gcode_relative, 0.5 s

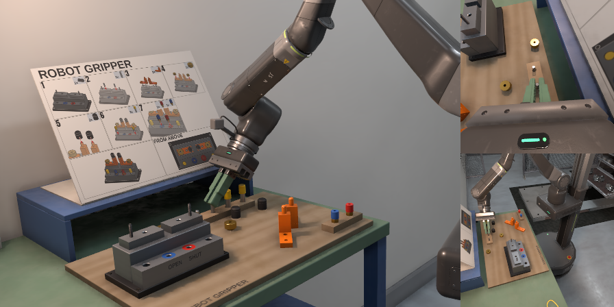R 658 76 915, 24 62 -75, 93 -36 -1, 7. Base. Camera -28 998 1308, 55 -80 -25, -83 -55 -6

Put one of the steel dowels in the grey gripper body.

G91 G1 X-9.8 Y45.7 Z46.8 A0.0 B0.1 C-1.4 S0.1
